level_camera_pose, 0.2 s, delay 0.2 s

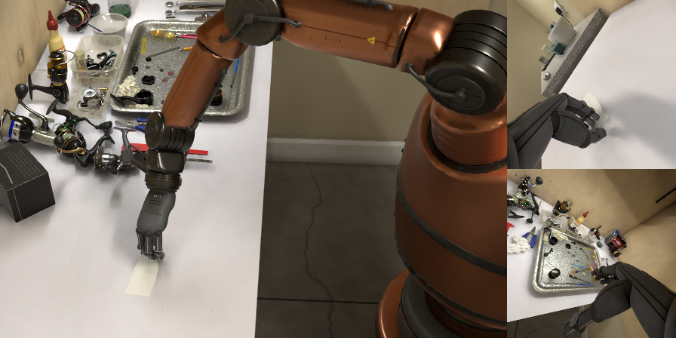R 14 815 1386, 0 100 0, -67 0 74, 81, tips 13 -10 103, 18 89 104, 3 90 105, -11 90 102. L -186 1017 955, 0 100 2, 23 -2 97, 15, tips 13 -26 105, 17 -53 106, 3 -53 105, -11 -54 102. Camera 1038, 0 66 75, 100 0 0
R503704597500600500433500574081t500500500i500500500m500500500r500500500 L453754489500600502523498597015t500500500i500500500m500500500r500500500

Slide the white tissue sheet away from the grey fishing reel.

R503704596 L453756489499600502523498597015
